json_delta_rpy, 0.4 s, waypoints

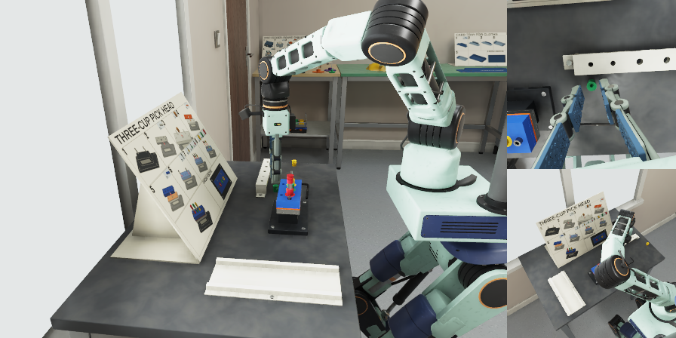R 418 -44 904, 0 1 -100, 15 -99 -1, 28. Camera 389 923 1314, 9 -92 -38, -100 -8 -2

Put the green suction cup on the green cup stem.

{"arm": {"position": {"x": 0.0, "y": -0.7, "z": -28.3}}}
